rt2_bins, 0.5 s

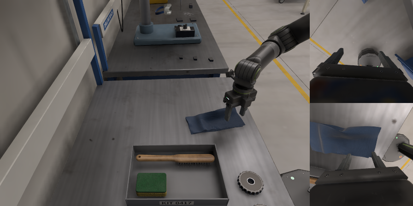R 377 -481 951, 0 -1 -100, -93 38 -1, 63. L 641 234 995, 0 0 -100, 0 -100 0, 110. Camera 1010 -242 1547, -50 -57 -65, -72 69 -5

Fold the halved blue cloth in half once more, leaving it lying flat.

0 95 120 133 126 121 86 151 128 128 128 128 128 128 0
